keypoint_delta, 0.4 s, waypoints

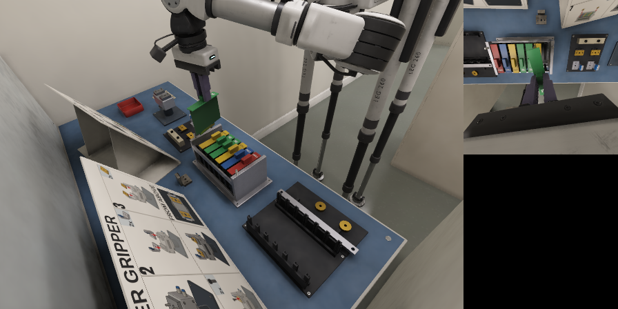R -107 288 540, 0 100 0, -77 0 64, 11. Base. Camera 535, -8 68 73, 99 12 0

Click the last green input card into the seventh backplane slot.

R488538513495501509519501501 B500500500
